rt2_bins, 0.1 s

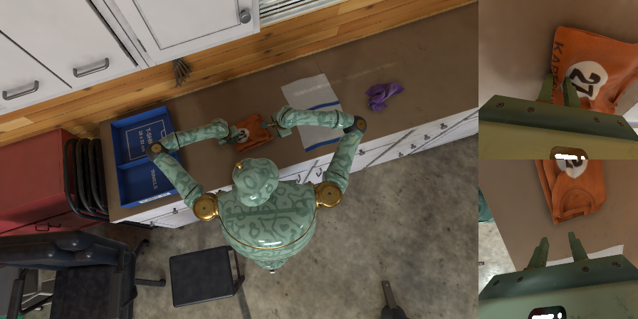R 440 -89 134, 19 17 -97, 93 29 23, 39. L 462 130 17, 9 -23 -97, 33 -91 25, 20. Base. Camera -69 7 1246, 32 8 -94, -7 -99 -11

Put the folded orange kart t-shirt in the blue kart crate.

0 128 128 128 128 128 128 165 129 127 129 127 128 128 220 128 128 128
